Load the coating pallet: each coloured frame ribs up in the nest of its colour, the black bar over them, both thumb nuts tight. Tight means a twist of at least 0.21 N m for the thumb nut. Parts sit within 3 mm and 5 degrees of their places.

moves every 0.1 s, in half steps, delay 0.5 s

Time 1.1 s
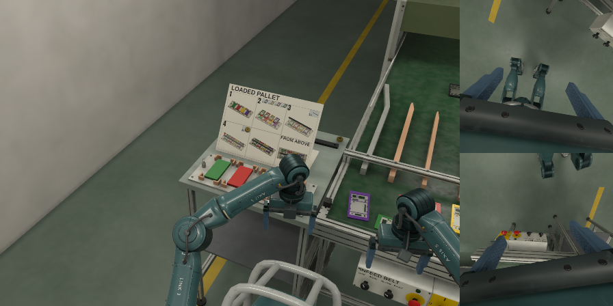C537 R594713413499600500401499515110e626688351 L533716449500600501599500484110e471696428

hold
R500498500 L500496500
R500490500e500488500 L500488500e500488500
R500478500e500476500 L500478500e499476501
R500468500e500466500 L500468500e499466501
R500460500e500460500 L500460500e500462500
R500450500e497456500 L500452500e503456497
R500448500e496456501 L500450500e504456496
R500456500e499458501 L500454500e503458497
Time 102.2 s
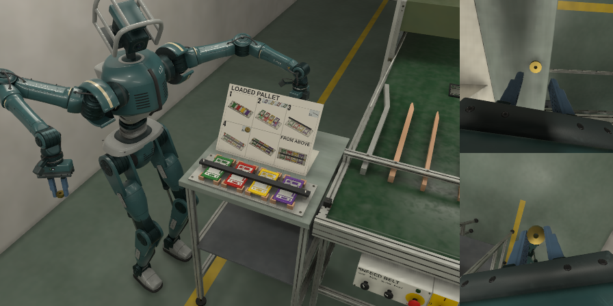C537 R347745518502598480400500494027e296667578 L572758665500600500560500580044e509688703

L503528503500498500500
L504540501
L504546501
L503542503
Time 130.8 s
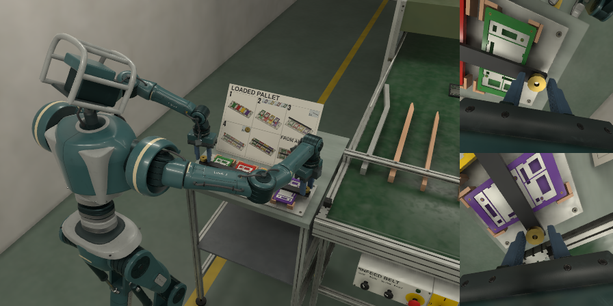C537 R566766543500600500551500586039e517709486 L466765593500600500401500512039e397685608

hold
R500500500500504500500 L500500500499504501500
R500500500500538500500 L500500500499540501500
R499500501499582499500 L500500500500582500500
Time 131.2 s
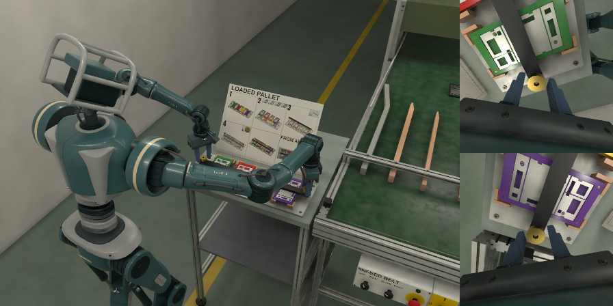C537 R566766543500600500474500597032e517709486 L465766593500600500422500437034e398682607

R499500501499604499500 L500500500500604500500
R499500501499608499500 L500500500500610500500
R500500503500610497500 L500500500501612499500
R500500503500610497500 L500500500500612497500
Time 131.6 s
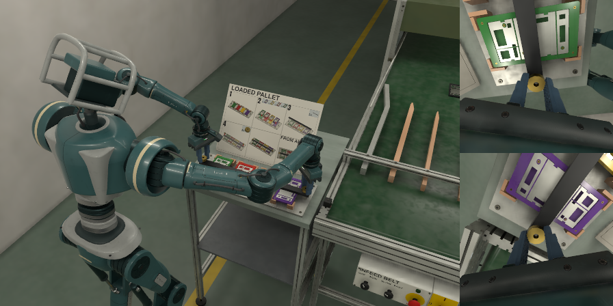C537 R566766543500600501473499596027e517709486 L466766593500600500423500437027e398683607

R500500503499610499500 L500500500500612497500e499506504
R500500506500610497500 L501500499500610497500
R500500506500610497500 L501500499500610497500
R503500506500608497500 L501500499499612499500
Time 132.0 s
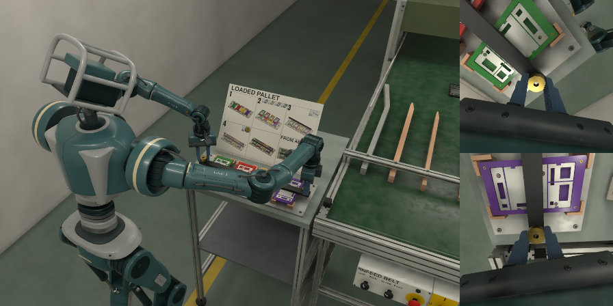C537 R566766543499600500539500592027e517709486 L466766593499600500400499499027e397685608

R503500506500608497500 L501500499499612499500
R503500506500610497500 L501500499497610497500
R504500507499610496500 L501500499497610497500
R506500506499610496500 L501500499499612499500
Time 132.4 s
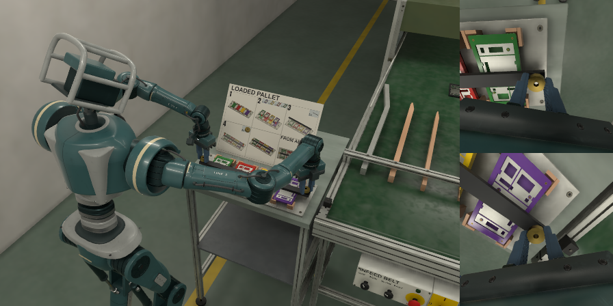C537 R565766543499600500598501522027e517710486 L465766593499600500441499581027e397688609

R506500506500610494500 L503500497499612499500
R507500504500610494500e501496499 L503500497499612499500
R507500504500610494500 L501500496499612499500
R507500504497610494500 L501500496499610499500
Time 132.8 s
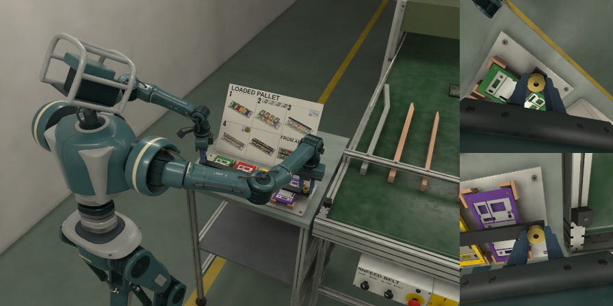C537 R565766543498600500588502452027e517710486 L465766594499600500511500599027e396690610

R507500501497610494500 L501500496499610499500
R507500501499610496500 L501500496499612499500e494500503
R507500501499610496500 L500500497499612499500
R506500500499610496500 L500500497497612500500
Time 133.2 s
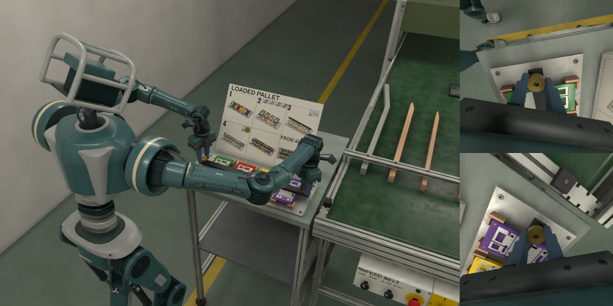C537 R565766543498600501513501401027e517710486 L465766594499600501588500548027e396693611

R506500500499612496500 L500500497497612500500
R506500500499612496500 L500500497499610499500
R504500499499610496500 L500500497499610499500
R504500499500606497500 L500500497499608499500
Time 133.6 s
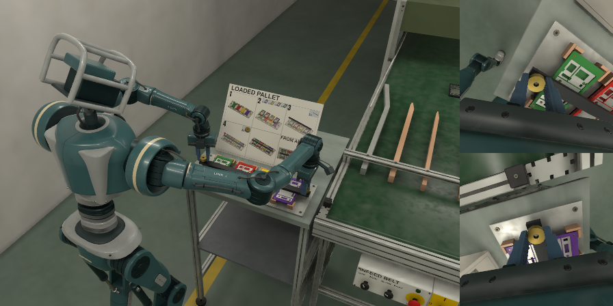C537 R565766544498600501435499424027e517711486 L466766594499600501594501466027e395694611

R503500500500572497500 L500500497497574500500
R501500499500528497500 L499500499497528500500
hold
hold
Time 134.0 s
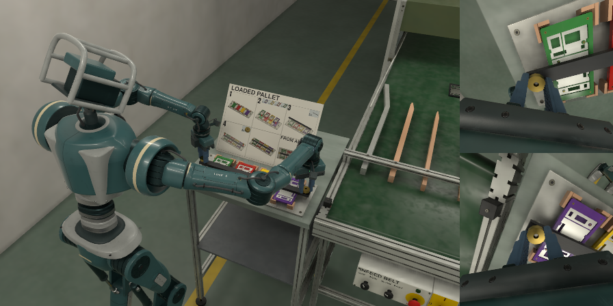C537 R565766544499600500401499488027e517712487 L466766594499600501546501411027e395695611

R501500499499500499514 L499500499497500500515
R501500499499500499512 L499500499497500500512
hold
L500500500
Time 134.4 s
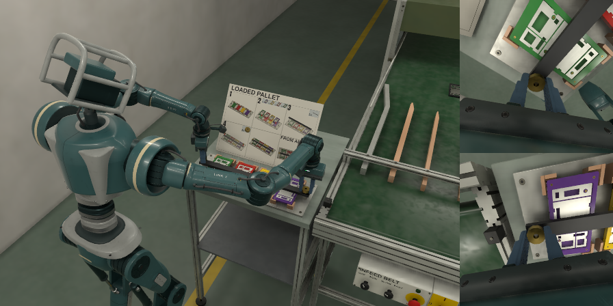C537 R565766544499600501408499540027e517712487 L466766594500600501494501400027e395696611

R500500500500482500500 L500500500500482500500
R500500500500440500500 L500500500500440500500
R500500500501404501500 L500500500500404500500
R500500500501392501500 L500500500499390501500
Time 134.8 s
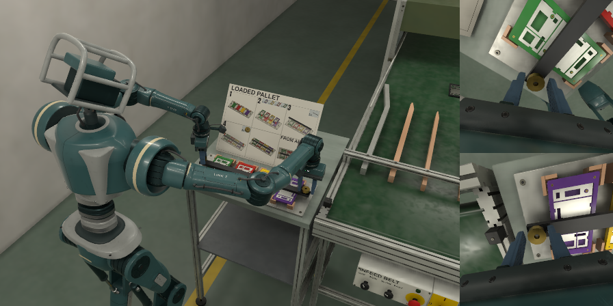C537 R565766543499600500408499540039e517712487 L465766593500600500494500400039e395696611

R500500500500390500500e501498499 L500500500500390503500e503488497
R500500500499388501500 L500500500500390503500
R500500500499388501500 L501498501500390500500
R500500500500390503500 L500498500500388500500
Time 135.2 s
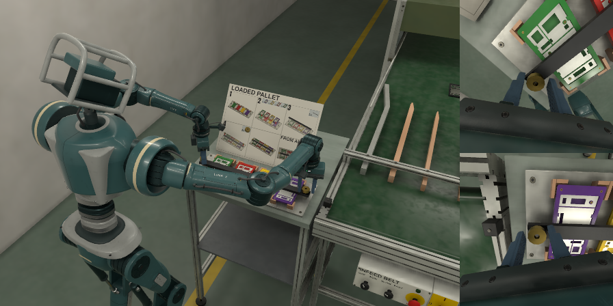C537 R565766543500600500401500510039e517712487 L466766593500600500524500403039e395696611

R500500500501390501500 L500500500499388501500
R500500500501390501500 L500500500499390501500
R500500500499390501500 L500500500501390501500
R500500500499390501500 L500500500501390501500
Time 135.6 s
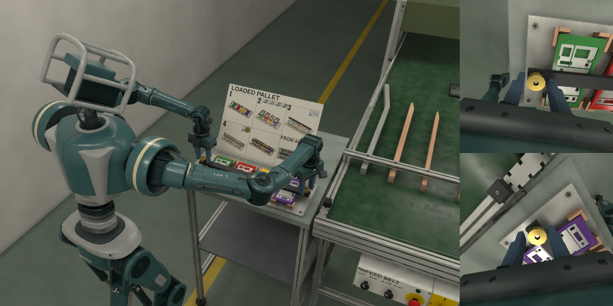C537 R566766543500600500426500432039e517712487 L466766593499600500589500454039e395694611

R500500500501388501500 L500500500500390500500
R501500499501388501500 L500500500499390501500e504484496
R501500499500390503500 L500500500499388501500
R500500500500390503500 L500500500501388501500
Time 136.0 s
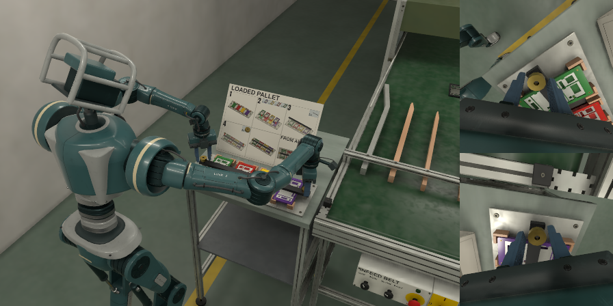C537 R565766543500600500512500401039e517711487 L466766593500600500589500546039e395693611

R499500501501390501500 L500500500501390501500
R500498500501390501500 L500500500499390501500
R500500500499390501500 L500500500500390500500
R500500500499388501500 L500500500500390500500
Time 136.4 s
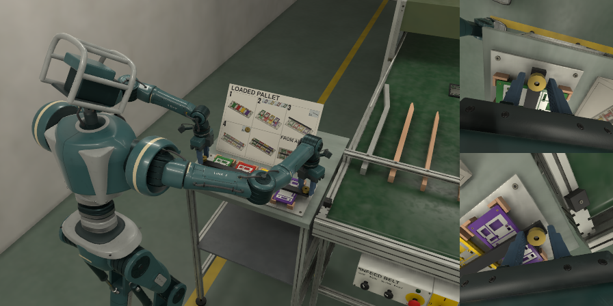C537 R566766543500600500582500443039e517710486 L466766593500600499525501597039e396690610

R500500500501388501500 L500500500499390501500
R500500500501390501500 L500500500500388503500
R500500500500390503500 L500500500500388503500
R501500501500390503500 L500500500500390500500
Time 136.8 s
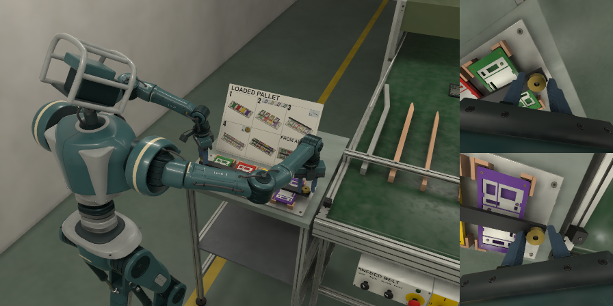C537 R565766543500600500597500524039e517709486 L466766593500600500444500583039e396688609

R500500500499390501500 L500498500500390500500
R500500500500390500500 L500500500500390503500
R500500500501406501461 L500500500500406503461
R500500500501450501500 L500500500500450500500
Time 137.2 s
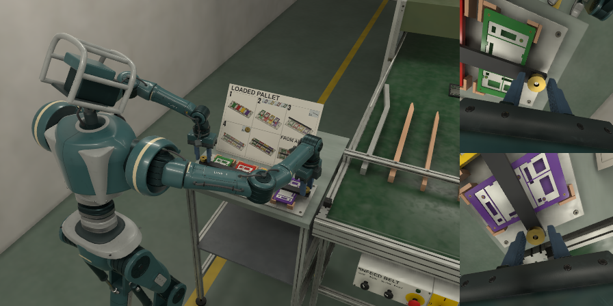C537 R565766543500600500555500583039e517709486 L466766593499600500403500523039e397686609

R500500500500486500500
hold
R500500500499518499500 L500500500500518500500
R500500500499560499500 L500500500500560500500
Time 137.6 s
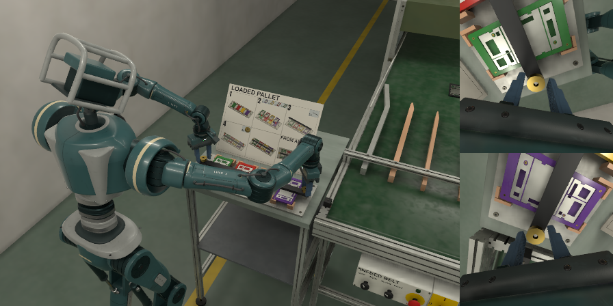C537 R565766543500600500469500595033e517709486 L466766593499600500421499438033e398683607

R500500500499596499500 L500500500500596500500
R499500501499608499500 L500500500500610497500
R500500503499610499500 L500500500500610497500
R500500503499610499500 L500500500500610497500
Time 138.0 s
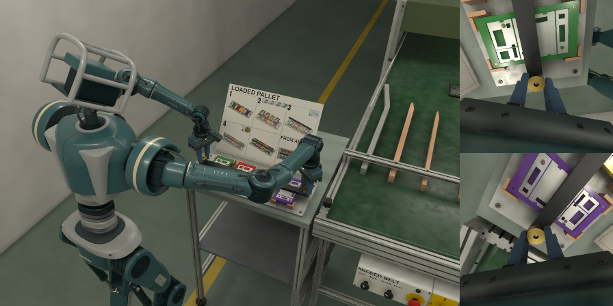C537 R566766543500600501465499594027e517708486 L466766593500600500424500435027e398683607

R500500503499610499500 L500500500500612497500
R500500503500610497500 L501500499500612497500
R501500504499610496500 L501500499499610499500
R501500504500610497500 L501500499499610499500e499504501
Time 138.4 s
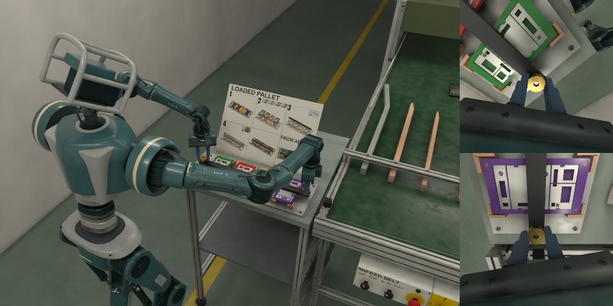C537 R566766543499600501544500590027e517709486 L465766593499600500401499511027e397686609

R503500506500610497500e501496504 L501500499497612497500
R503500506500610497500 L501500499497612497500
R503500506501610496500 L501500499497610497500
R504500504500612494500 L503500497499610499500
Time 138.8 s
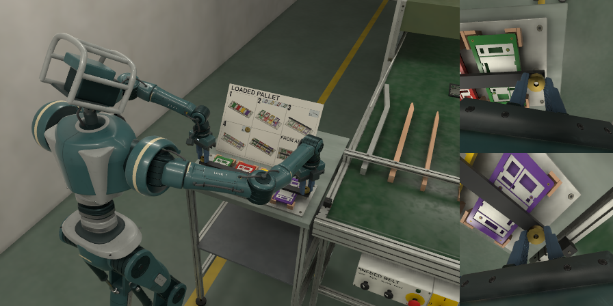C537 R565766543499600500596501527027e517710486 L465766593499600500442499582027e397689609

R506500506499612496500 L503500497499612499500
R506500506499610496500 L503500497499612499500
R507500504500610494500 L501500496499610499500
R507500504500610494500 L501500496499610499500
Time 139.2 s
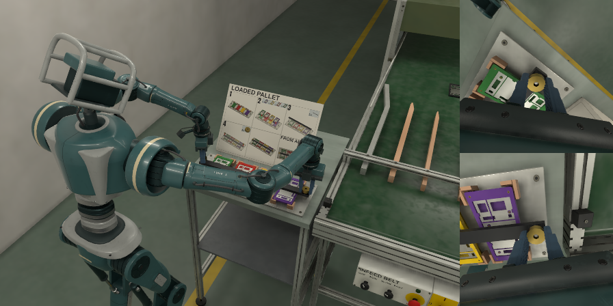C537 R565766543498600500589502455027e517709486 L465766594499600501512499599027e396690610

R506500503499610496500 L501500496499612499500
R506500503499610496500 L501500496497612500500
R507500501499610496500 L501500496497612500500
R506500500499610496500 L500500497497610500500
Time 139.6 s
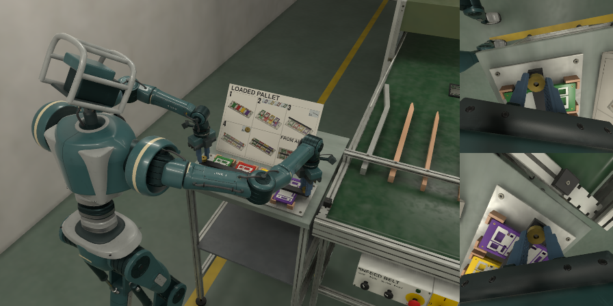C537 R565766543498600500515501401027e517710486 L465766594499600501588500548027e396693611

R506500500497612497500 L500500497497610500500
R506500500497612497500 L499500496499612499500
R504500499497610497500 L499500496499612499500
R504500499499610496500 L499500496497610500500
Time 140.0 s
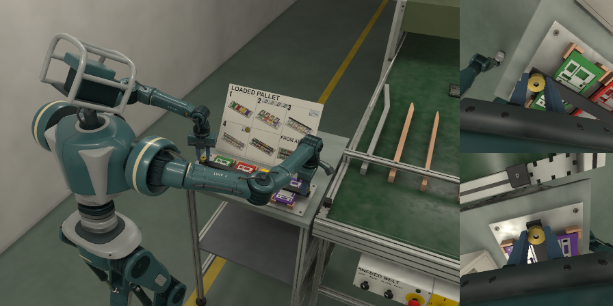C537 R565766543499600501445500416027e517711486 L466766594499600501597501476027e395694611

R503500500499594496500 L500500497497592500500e499498501
R503500500500550497500 L499500499497550500500
hold
L499500499497502500500
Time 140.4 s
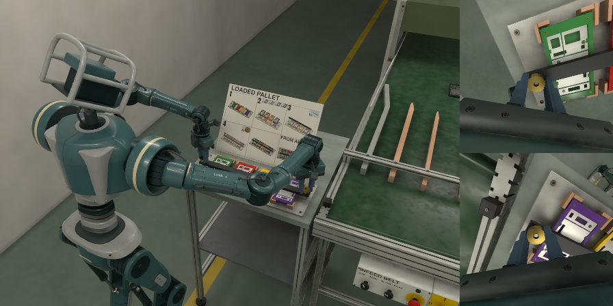C537 R565766544499600500400499496027e517712487 L466766594500600501536501407027e395696611

hold
hold
R501500499499500499515 L499500499499500501514
R501500499499500499512 L499500499499500501512
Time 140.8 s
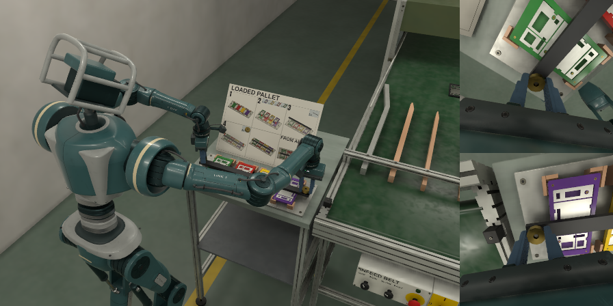C537 R565766544499600500407499538027e517713487 L466766594500600501494501400027e395695611

hold
L500500500499498499500
R500500500500484500500 L500500500499486499500
R500500500500444500500 L500500500500452500500
R500500500501410501500 L500500500499424501500
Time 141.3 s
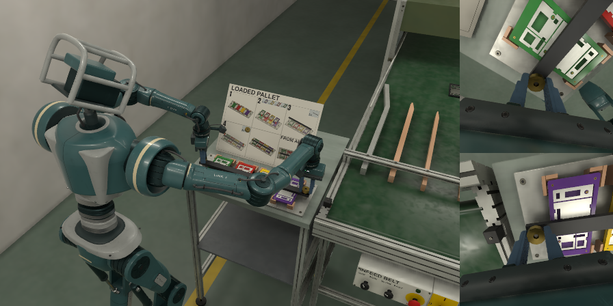C537 R565766543499600500408499538034e517713487 L466766593499600501493500400035e395695611

R500500500501398501500 L500500500499416501500
R500500500501398501500 L500500500501416501500
R500500500499398501500 L500500500501416501500
R500500500499398501500 L500500500500414500500
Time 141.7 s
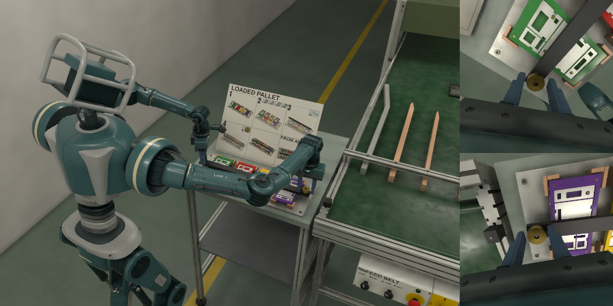C537 R565766543500600500404500528039e517713487 L466766593500600500503500400039e395695611

R500500500501396501500 L501500501500414500500
R500500500501398501500 L500500500499414501500
R500500500500398500500 L500500500499414501500
R500500500499398501500 L500500500500416500500
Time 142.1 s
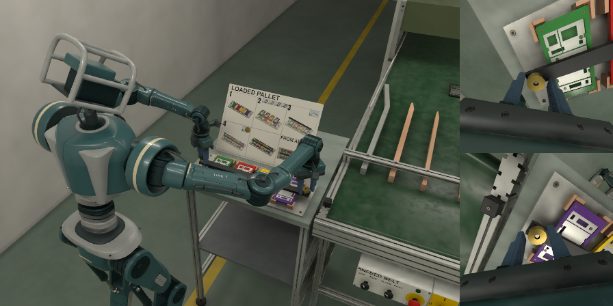C537 R565766543500600500411500453039e517712487 L466766593500600500562500421039e395695611

R500498500500398503500 L500500500500416500500
R500500500501396501500 L500500500499414501500
R501500499501396501500 L500500500500414503500
R500500500499398501500 L500500500501414501500e504486496
